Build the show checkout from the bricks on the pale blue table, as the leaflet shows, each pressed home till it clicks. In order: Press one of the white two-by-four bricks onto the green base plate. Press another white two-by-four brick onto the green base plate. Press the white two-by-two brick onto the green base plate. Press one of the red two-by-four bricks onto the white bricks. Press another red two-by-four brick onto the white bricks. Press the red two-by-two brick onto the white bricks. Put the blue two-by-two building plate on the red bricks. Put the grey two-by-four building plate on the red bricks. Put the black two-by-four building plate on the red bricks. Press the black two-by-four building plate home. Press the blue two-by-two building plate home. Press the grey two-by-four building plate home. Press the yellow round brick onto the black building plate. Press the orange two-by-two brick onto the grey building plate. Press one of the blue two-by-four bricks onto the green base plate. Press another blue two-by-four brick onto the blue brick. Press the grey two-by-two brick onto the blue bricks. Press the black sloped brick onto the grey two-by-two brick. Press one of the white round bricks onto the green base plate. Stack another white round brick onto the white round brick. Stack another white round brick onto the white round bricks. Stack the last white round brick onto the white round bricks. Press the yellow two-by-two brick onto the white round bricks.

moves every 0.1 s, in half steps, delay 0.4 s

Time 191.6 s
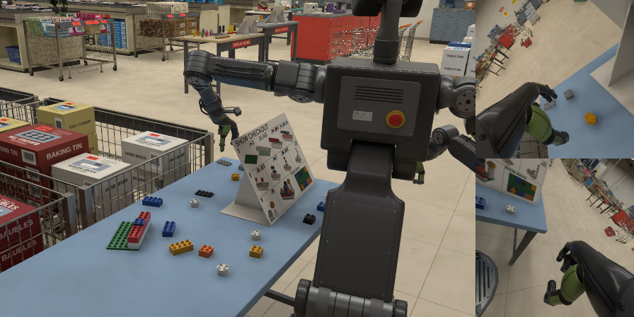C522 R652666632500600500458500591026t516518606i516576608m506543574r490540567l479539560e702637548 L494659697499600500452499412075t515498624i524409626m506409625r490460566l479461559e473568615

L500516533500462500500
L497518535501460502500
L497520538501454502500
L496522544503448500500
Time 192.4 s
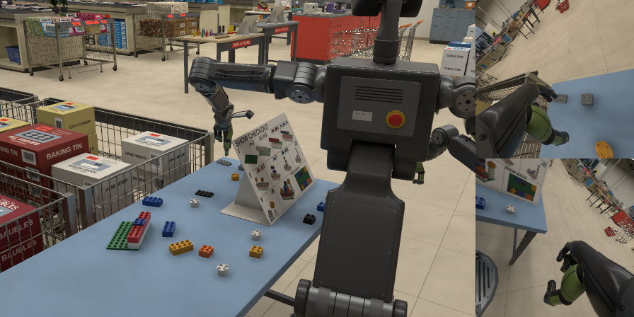C522 R652666632500600500458500591026t516518606i516576608m506543574r490540567l479539560e702637548 L493668712500600499509499400075t515498624i524409626m506409625r490460566l479461559e477577627

L494524548500444500500
L496524544501446502500
L496522541501450502500
L496516528498464501500
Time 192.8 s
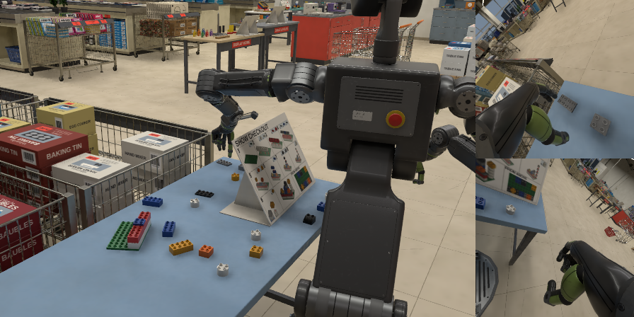C522 R652666632500600500458500591026t516518606i516576608m506543574r490540567l479539560e702637548 L491674723500600499548499412075t515498624i524409626m506409625r490460566l479461559e483588636

hold
L502498499501496502500
hold
hold
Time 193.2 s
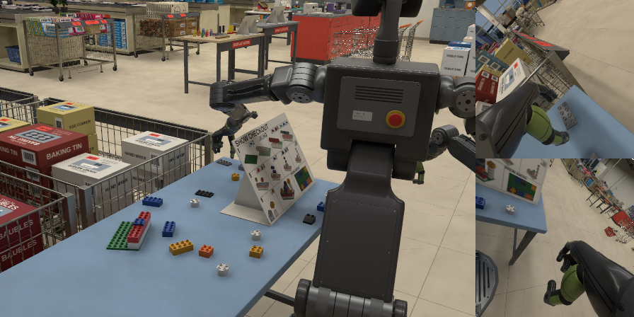C522 R652666632500600500458500591026t516518606i516576608m506543574r490540567l479539560e702637548 L489680732500600499576499435075t515498624i524409626m506409625r490460566l479461559e493599646

hold
hold
hold
L500496497
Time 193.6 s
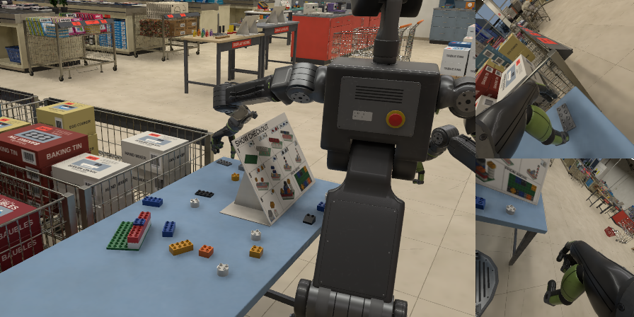C522 R652666632500600500458500591026t516518606i516576608m506543574r490540567l479539560e702637548 L489680731500600499577500436075t515498624i524409626m506409625r490460566l479461559e493599646

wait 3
L500512497
L500528497
L502534496
L502530496
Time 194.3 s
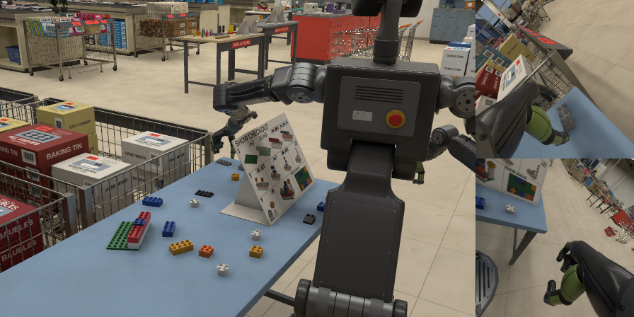C522 R652666632500600500458500591026t516518606i516576608m506543574r490540567l479539560e702637548 L489680731500600499577500436075t515498624i524409626m506409625r490460566l479461559e493599646

L500520497
L502512499
L500504497
hold
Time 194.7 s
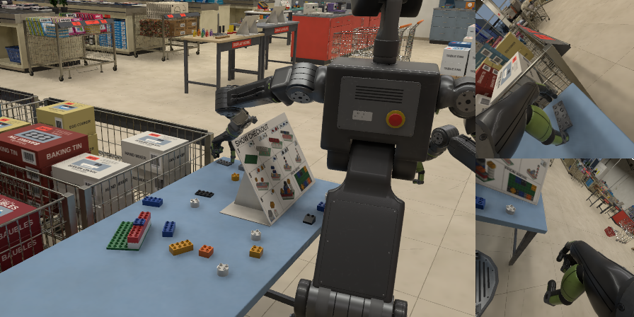C522 R652666632500600500458500591026t516518606i516576608m506543574r490540567l479539560e702637548 L489686731500600499577500436075t515498624i524409626m506409625r490460566l479461559e495603647

hold
L500500497499502498500t500494500i500504499m500505500
L500502497i500504499
Lt500494500i500505500m500505500
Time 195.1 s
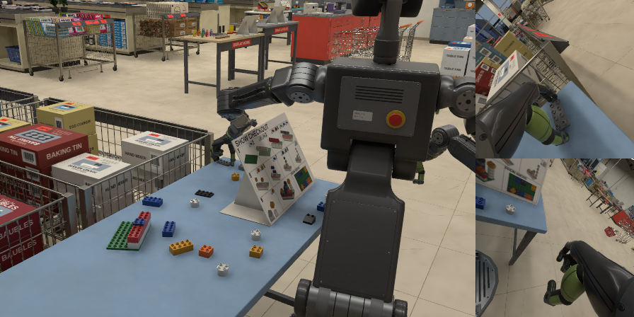C522 R652666632500600500458500591026t516518606i516576608m506543574r490540567l479539560e702637548 L489688731500600500577500436075t515498624i524409626m506408625r490460566l479461559e496604647

L502502493t500495500i500505500m500505500
L497502477499498498500m500505500
L492504461500494500500m500505501
L488502451500494500500t500489500i499506500m500504500r500499499l500500499
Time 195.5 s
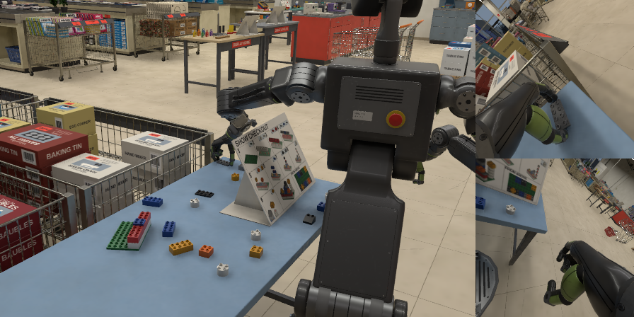C522 R652666632500600500458500591026t516518606i516576608m506543574r490540567l479539560e702637548 L489688731500600499576500435067t515494624i524413625m506411625r490460566l479461559e496604647

L488502449499494498500t500478498i499511500m500508499r500500497l500500497
L486502450497494500500t500476497i499512500m499509499l501500497
L488502451498494501500t500484499i499510500m500506500r500500497
L488506449498494501500t499493499m500505500r500500497l501499498
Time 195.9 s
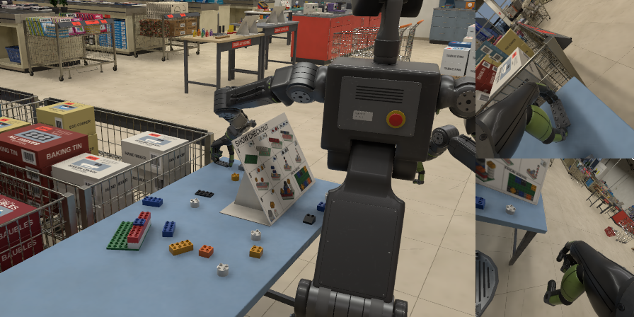C522 R652666632499600500458500591026t516518606i516576608m506543574r490540567l479539560e702637548 L488688725500600500578500437060t516490624i524416625m507416625r490460566l479461559e492601644

L490510447497494500500t500498500i499505500m500502500l500500498
L488510449t499497500m499503500r500500497l500500498
L488510449497496500500t499499500i500502500m500501500l500499498
L487512447497494500500t499501500r500499498
